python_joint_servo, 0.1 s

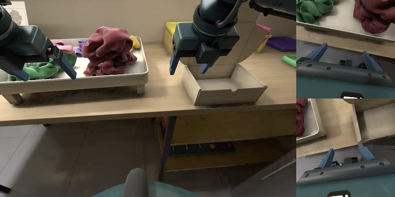R joints 114 42 -82 119 -86 97 -103, 418 -135 165, 42 0 -91, 0 -100 0, 75. L joints 146 56 -118 123 -77 80 -119, 417 227 164, 42 0 -91, 0 -100 0, 110. Torso joints 255. Base. Head -4 42. Camera 113 -6 340, 74 -5 -67, -7 -100 0
right.servo_j([1.996, 0.730, -1.425, 2.080, -1.508, 1.697, -1.792])
right.gripper.move(0.075)
left.servo_j([2.544, 0.983, -2.061, 2.141, -1.341, 1.391, -2.074])
left.gripper.move(0.110)
torso.move(0.255)
base.move(0.000, 0.000, 0.000)
head.move(-0.071, 0.732)

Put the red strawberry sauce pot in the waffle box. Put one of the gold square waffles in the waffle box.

base.move(0.000, 0.033, 0.000)
